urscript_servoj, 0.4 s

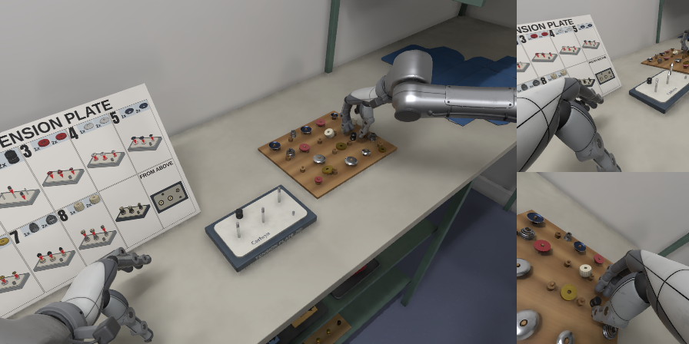R joints 14 80 -23 112 51 -58 49, 594 -526 39, 0 0 -100, 98 -17 0, 24, tips 15 30 134, 26 71 136, 7 71 136, -11 44 72. L joints 62 75 -72 117 -106 26 -134, 532 126 78, -6 -45 -89, -91 40 -14, 104, tips 9 10 133, 25 -112 135, 6 -113 135, -11 -113 131. Torso joints 681. Base. Camera 189 160 601, 56 -47 -68, -67 -74 -4
servoj([0.2494, 1.3965, -0.4080, 1.9524, 0.8846, -1.0042, 0.8568]) # right
rq_move(196) # right
set_thumb([0.015, 0.030, 0.134]) # right
set_index([0.026, 0.071, 0.136]) # right
set_middle([0.007, 0.071, 0.136]) # right
set_ring([-0.011, 0.044, 0.072]) # right
servoj([1.0832, 1.3037, -1.2504, 2.0422, -1.8518, 0.4557, -2.3366]) # left
rq_move(0) # left
set_thumb([0.009, 0.010, 0.133]) # left
set_index([0.025, -0.112, 0.135]) # left
set_middle([0.006, -0.113, 0.135]) # left
set_ring([-0.011, -0.113, 0.131]) # left
set_torso([0.681])
set_base([0.000, 0.000, 0.0000])

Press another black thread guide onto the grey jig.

servoj([0.2389, 1.3828, -0.4147, 1.9420, 0.8654, -0.9907, 0.8556]) # right
rq_move(195) # right
set_thumb([0.015, 0.031, 0.134]) # right
